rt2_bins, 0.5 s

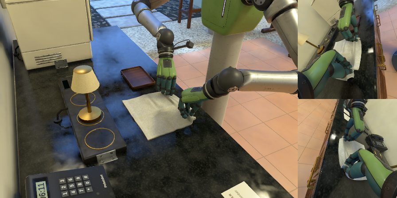R 429 185 21, 2 6 -100, 37 93 7, 0, tips 16 44 122, 21 58 126, 4 55 124, -13 51 122, -28 53 109. L 433 340 25, 4 -7 -100, -57 82 -8, 0, tips 17 -37 126, 22 -52 126, 5 -50 126, -13 -48 122, -28 -49 109. Camera 869 924 600, -34 -73 -59, -91 42 1

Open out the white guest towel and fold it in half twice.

0 128 128 128 128 128 128 164 125 95 138 129 150 133 127 145 131 128 141 128 129 141 128 128 128 128 128 128 128 164 125 167 139 129 100 133 127 106 131 129 112 128 128 112 127
